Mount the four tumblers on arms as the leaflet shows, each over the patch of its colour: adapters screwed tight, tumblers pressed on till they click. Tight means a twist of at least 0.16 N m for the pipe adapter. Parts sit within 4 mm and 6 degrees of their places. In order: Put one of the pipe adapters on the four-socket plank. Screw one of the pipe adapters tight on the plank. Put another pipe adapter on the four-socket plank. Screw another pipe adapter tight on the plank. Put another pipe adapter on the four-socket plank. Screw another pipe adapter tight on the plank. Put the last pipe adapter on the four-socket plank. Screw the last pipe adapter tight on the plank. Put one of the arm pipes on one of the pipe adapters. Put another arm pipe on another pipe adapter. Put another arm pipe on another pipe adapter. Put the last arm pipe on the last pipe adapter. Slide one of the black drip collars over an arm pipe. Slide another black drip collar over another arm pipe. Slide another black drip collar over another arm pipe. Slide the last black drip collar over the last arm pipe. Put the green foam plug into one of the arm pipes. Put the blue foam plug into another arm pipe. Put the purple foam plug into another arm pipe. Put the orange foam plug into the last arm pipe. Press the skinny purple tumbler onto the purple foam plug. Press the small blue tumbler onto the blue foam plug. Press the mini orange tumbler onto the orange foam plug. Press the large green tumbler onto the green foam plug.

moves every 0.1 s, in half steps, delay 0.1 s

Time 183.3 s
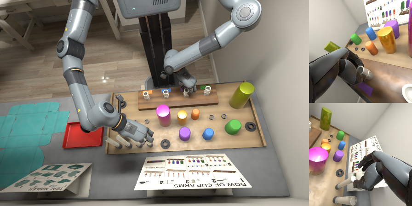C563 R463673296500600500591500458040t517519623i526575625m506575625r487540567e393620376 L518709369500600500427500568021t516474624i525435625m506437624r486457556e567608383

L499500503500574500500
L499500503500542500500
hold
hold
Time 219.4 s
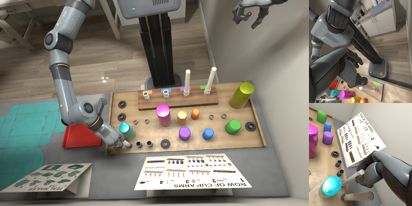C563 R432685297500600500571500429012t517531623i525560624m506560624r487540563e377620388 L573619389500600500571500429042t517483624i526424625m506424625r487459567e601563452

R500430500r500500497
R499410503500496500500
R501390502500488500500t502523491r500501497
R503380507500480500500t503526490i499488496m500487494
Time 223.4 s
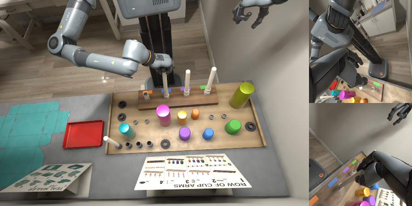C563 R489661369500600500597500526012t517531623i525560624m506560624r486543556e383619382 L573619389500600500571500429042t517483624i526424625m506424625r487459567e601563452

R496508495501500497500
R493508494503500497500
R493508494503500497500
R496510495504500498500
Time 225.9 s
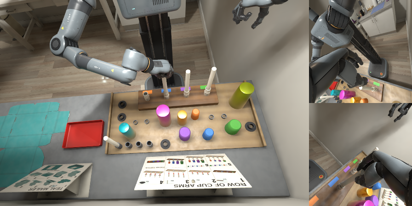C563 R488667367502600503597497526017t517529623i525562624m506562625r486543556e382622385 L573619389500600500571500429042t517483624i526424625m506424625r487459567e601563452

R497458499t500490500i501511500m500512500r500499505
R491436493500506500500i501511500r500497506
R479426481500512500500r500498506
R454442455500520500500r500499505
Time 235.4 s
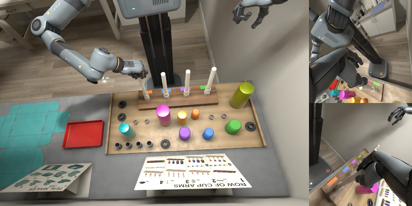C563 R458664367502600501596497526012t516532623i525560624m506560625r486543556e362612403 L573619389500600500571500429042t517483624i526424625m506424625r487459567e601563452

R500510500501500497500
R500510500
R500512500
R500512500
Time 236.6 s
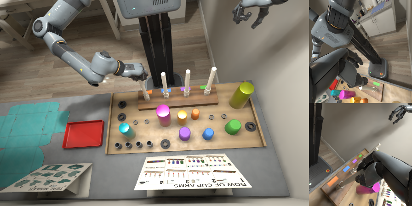C563 R457667367504600501596496526012t516532623i525560624m506560624r486543556e362614404 L573619388500600500571500429042t517483624i526424625m506424625r487459567e601563452

hold
Rt502514496i499493498m500492497
Rt500501500i500499500m500499500
R500498500t500499500i500501500m500501500
Rt500499500i500501500m500502500
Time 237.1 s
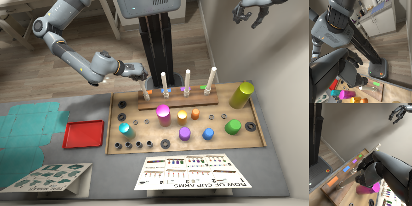C563 R457667367504600501596496526014t516531623i525561625m506560625r486543556e362614404 L573619389500600500571500429042t517483624i526424625m506424625r487459567e601563452

Rt500499499i500502499m500502499
R500496500t500498500i500503500m500502500
R500480500t500493500i501509500m500509500r500499503
R497460499500502500500t500488500i501513500m500513500r500497506
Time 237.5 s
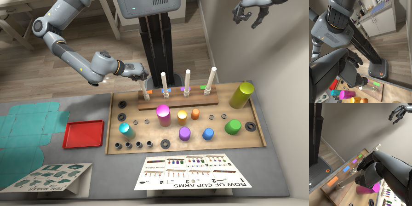C563 R457667367504600501596496526018t516528623i525563624m506563625r486543556e362614404 L573619389500600500571500429042t517483624i526424625m506424625r487459567e601563452

R491438495503506501500t500491500i501510500r500497506
R478428485505512502500r500499506
R448440466508518503500r500500505
R420464447511524504500t501499500
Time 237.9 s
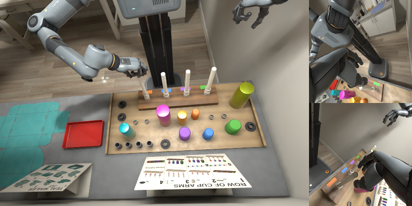C563 R455655365503600503598496521041t516518623i526575625m506576625r487540563e360608404 L573619389500600500571500429042t517483624i526424625m506424625r487459567e601563452

R405486437512528503500
R401500432512532503500
R403514433512534503500
R407526436514534503500
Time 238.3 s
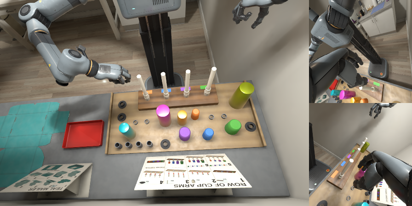C563 R437650353502599511600498501042t517518623i526576625m506576625r487540566e356600410 L573619389500600500571500429042t517483624i526424625m506424625r487459567e601563452

R419552444516534502500
R434578453516536502500
R455600467515538500500
R472612482513536499500
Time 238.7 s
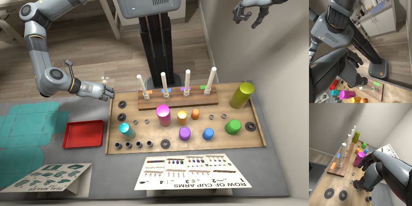C563 R419661341505598521597500475042t517517623i526576625m506576625r487540566e356603411 L573619389500600500571500429042t517483624i526424625m506424625r487459567e601563452

R488618492513534499500
R497620497514534498500
R501622497512534497500
R501618497509532496500
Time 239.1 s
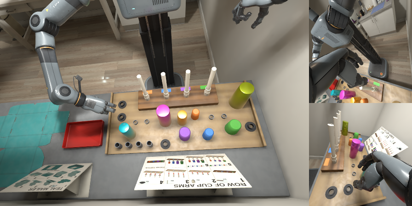C563 R415685339513594530587503451042t517517623i526576625m506576625r487540566e359613411 L573619389500600500571500429042t517483624i526424625m506424625r487459567e601563452

R500610500509528496500
R501600502507522497500
R503584501506518498500
R503568501504514498500
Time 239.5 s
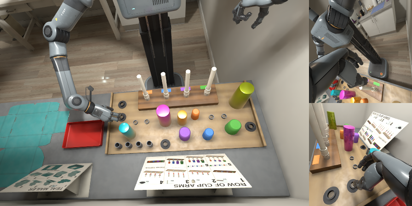C563 R415708339523591533575505434042t517517623i526576625m506576625r487540566e365626411 L573619389500600500571500429042t517483624i526424625m506424625r487459567e601563452

R502550499502508499500
R500534500500504500500
R500516500
hold
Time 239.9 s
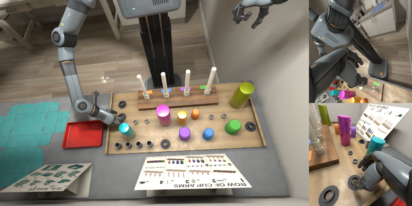C563 R415720339526590534571506429042t517517623i526576625m506576625r487540566e369632411 L573619389500600500571500429042t517483624i526424625m506424625r487459567e601563452

hold
hold
Rt500499501i500502501m500499500
Rt500493502i501509502m500491497
Rt500483501i502519501m500478481
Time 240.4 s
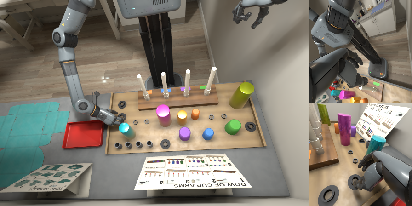C563 R415720339526591533570506429044t517516624i526577625m506575624r487540566e370633411 L573619389500600500571500429042t517483624i526424625m506424625r487459567e601563452

R500500500t500475499i502523499m500471462
Rt500478497i502519497m500480457
Rm500491476
Rm500499489
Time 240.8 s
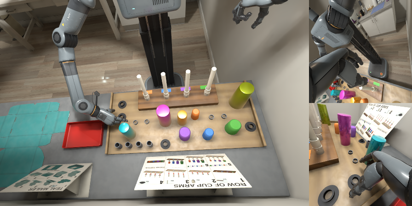C563 R415720339526591533570506429067t517491623i529603625m506544581r487540566e370633411 L573619389500600500571500429042t517483624i526424625m506424625r487459567e601563452

Rm500500496
Rt500499500
hold
hold
R500498500t500505501i500496500
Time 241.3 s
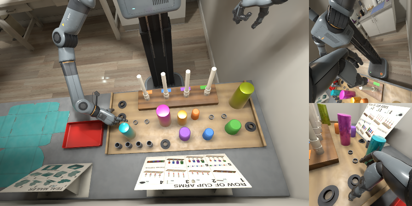C563 R415720339526591533570506429070t517487622i529602625m506544575r487540566e370633411 L573619389500600500571500429042t517483624i526424625m506424625r487459567e601563452

Rt500511502i499491500
Rt500515502i499490500
R500504500t500511501
R498514505i499493499
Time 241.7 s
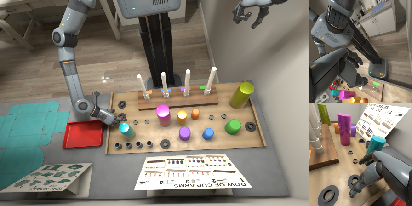C563 R415720339526591533570506429055t517496623i528592626m506544575r487540566e370632411 L573619389500600500571500429042t517483624i526424625m506424625r487459567e601563452

R496524511i499491499
R496530511t500503498i499490499
R499532507t500508499
R499528503t500510500i500495501
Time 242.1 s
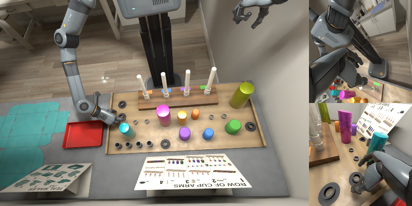C563 R415725341526591533570506429043t517504624i527582625m506544575r487540566e371635411 L573619389500600500571500429042t517483624i526424625m506424625r487459567e601563452

R500520500t500511500i500496501
Rt500506500i499492499m500500499
Rt500497500i500498500m500500499
Rt500501500m500499500
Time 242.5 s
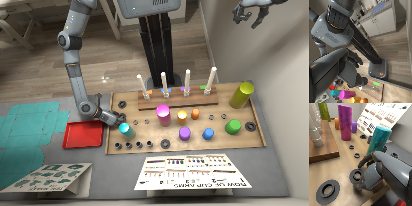C563 R415729341526590533570506429027t517516624i526575625m506544575r487540566e374637411 L573619389500600500571500429042t517483624i526424625m506424625r487459567e601563452

Rt500507499i499494499m500500499
R500502500t500502500i500497500m500500501
R501506502t500504500i500493500
R501508502t500508500i499491500m500500501
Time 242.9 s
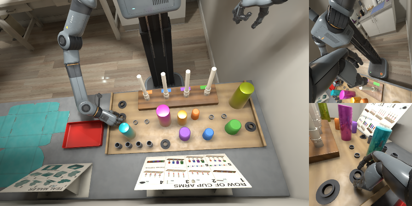C563 R414729341526591533570506429023t517518623i526570625m506544575r487540566e374637411 L573619389500600500571500429042t517483624i526424625m506424625r487459567e601563452

Rt500512500i500495500
Rt500502500i500499500
Rt500504499i499496499m500500499
R500502500t500507498i499492498m500500497r500500497
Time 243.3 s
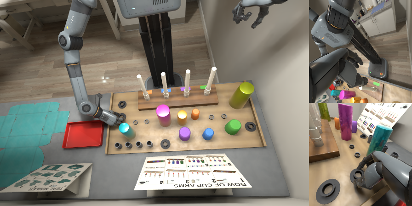C563 R414730341526591533570506429018t517521624i525567625m506544575r487540566e374637411 L573619389500600500571500429042t517483624i526424625m506424625r487459567e601563452

Rt501509498i499490497
Rm500500497r500500497
Rm500500497r500500497
Ri499492498m500500497
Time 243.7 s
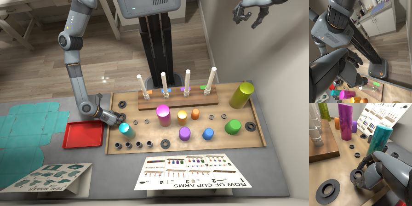C563 R415730341526591533570506429018t516520624i525565625m506544572r487541563e374637411 L573619389500600500571500429042t517483624i526424625m506424625r487459567e601563452

R498498501t501511498i499491497m500500497r500500497
R498482501t501513498i499489497m500500497r500500497
R500460500499498498500m500500497e481486512
R500436500499494498500t503515497i499487496m500500497r500501498
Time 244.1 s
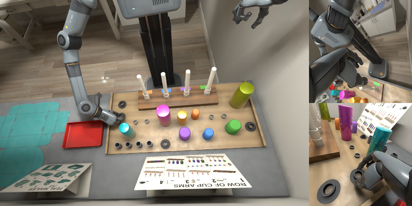C563 R414727341526591533571506429018t515520624i525565625m506544568r487541559e373637411 L573619389500600500571500429042t517483624i526424625m506424625r487459567e601563452

R501418502500490500500m500500497r500501498
R501398502500488500500
R501386502500486500500
R501382502502482499500t504515497m500501499r500501499
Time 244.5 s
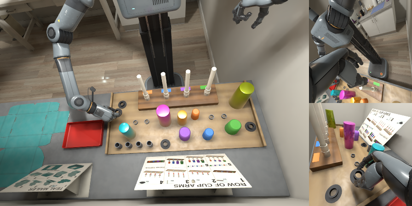C563 R414709341524591534576505435017t515520624i525564624m506544564r487542557e365628413 L573619389500600500571500429042t517483624i526424625m506424625r487459567e601563452

R500380500502480499500
R500378500501480497500
R503378501501480497500
R503380503502478499500
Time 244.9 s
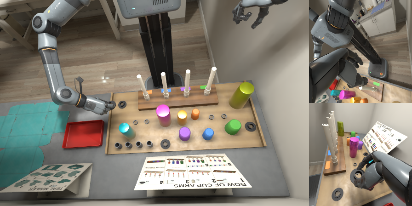C563 R414683341519591537584505446018t515520624i525564624m506545564r486542556e359614412 L573619389500600500571500429042t517483624i526424625m506424625r487459567e601563452

R509382505502478499500
R524386509500478500500
R543394518500478500500
R567414530502478499500
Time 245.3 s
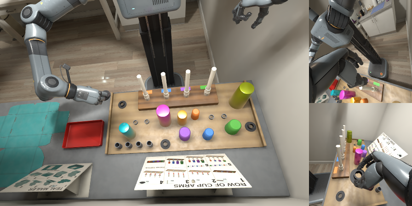C563 R418658343512591539591505460018t515520624i525564624m506545564r486542556e356603410 L573619389500600500571500429042t517483624i526424625m506424625r487459567e601563452

R588438538502480499500e509500476
R602462545502480499500e517518469
R608480547502480499500
R608492547500480500500
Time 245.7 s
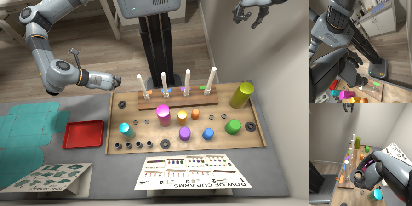C563 R437646352506591542597505474018t515520624i525564624m506545564r486542556e358602405 L573619389500600500571500429042t517483624i526424625m506424625r487459567e601563452

R605500546500482500500
R600508544500486500500
R589516540499488498500
R562530527499490498500t505515497
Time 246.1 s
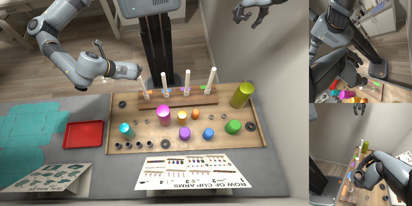C563 R459647361500591542599506487018t515520624i525564624m506545564r486542556e365607395 L573619389500600500571500429042t517483624i526424625m506424625r487459567e601563452

R535542515499492498500
R516542506
R503534503
R498518501500500500500
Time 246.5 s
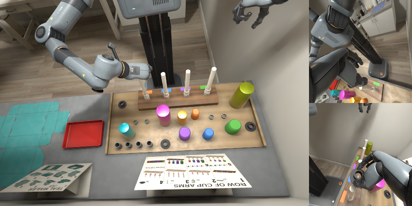C563 R466655364499591542600505492018t517520624i525564624m506545564r486542556e370613391 L573619389500600500571500429042t517483624i526424625m506424625r487459567e601563452

hold
hold
hold
R491500500
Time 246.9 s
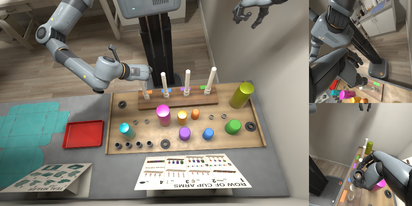C563 R466656364499591542600505492018t517520624i525564624m506545564r486542556e370614391 L573619389500600500571500429042t517483624i526424625m506424625r487459567e601563452

R481500502
R474502505
R469504505
R474506505
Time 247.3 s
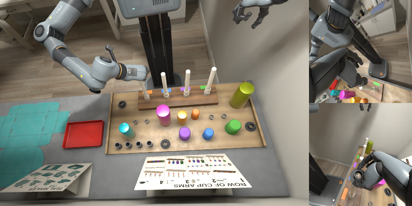C563 R462657365499591542600505492018t517520624i525564624m506545564r486542556e368613394 L573619389500600500571500429042t517483624i526424625m506424625r487459567e601563452

R482508504
R490510502
R496512500
R497512499
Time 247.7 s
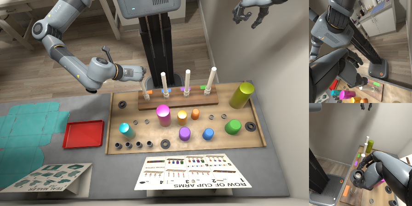C563 R459659366499591542600505492018t517520624i525564624m506545564r486542556e366612397 L573619389500600500571500429042t517483624i526424625m506424625r487459567e601563452

R500514500
R500516500t502516497i499488497
R500518500
R500520500
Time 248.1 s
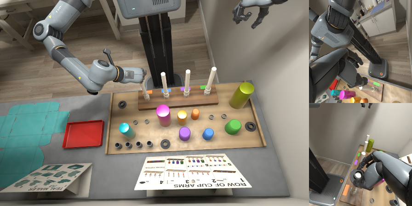C563 R458662365499591542600505492018t516520624i525565625m506545564r486542556e366613397 L573619389500600500571500429042t517483624i526424625m506424625r487459567e601563452

R500522500
R500526500
R500530500
R500542500
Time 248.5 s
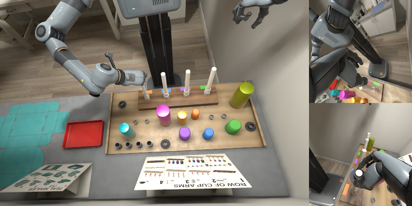C563 R458667365499591542600505492018t516520624i525565625m506545564r486542556e367615397 L573619389500600500571500429042t517483624i526424625m506424625r487459567e601563452

R500554500
R500558500
R499558498
R502560499
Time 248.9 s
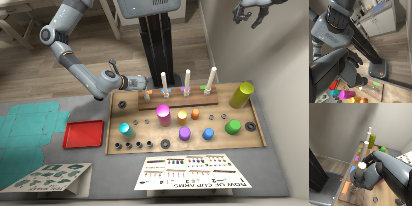C563 R458678365499591542600505492017t516521624i525564625m506545564r486542556e368619398 L573619389500600500571500429042t517483624i526424625m506424625r487459567e601563452

R500562500t504515497i499486496
R500562500
R500560500
R502556499
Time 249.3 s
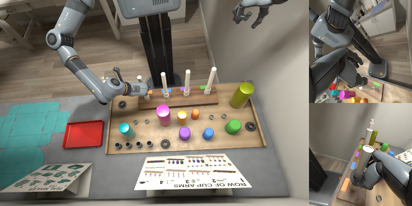C563 R458692366498591542600505492016t517522624i525564625m506545564r486542556e371625398 L573619389500600500571500429042t517483624i526424625m506424625r487459567e601563452

R500550500
R500542500
R501534497
R501526497497502499500t501515497i499486495
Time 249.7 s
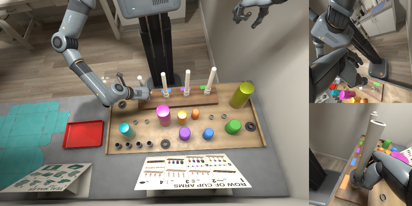C563 R458702366498591542600505492016t518522624i525564625m506545564r486542556e374630399 L573619389500600500571500429042t517483624i526424625m506424625r487459567e601563452

R501518497
R501512497
R499506498500500500500
R499506498
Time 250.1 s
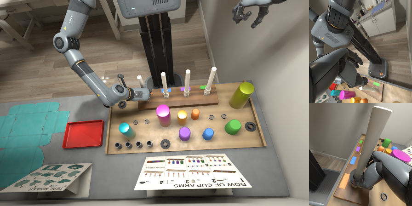C563 R458705366499591541600505491016t518521624i525563625m506545564r486542556e375631399 L573619389500600500571500429042t517483624i526424625m506424625r487459567e601563452

hold
hold
Lt500503501i500496501m500504498
Lt500512501i501486501m500517488
Lt500522500i502480500m500530469
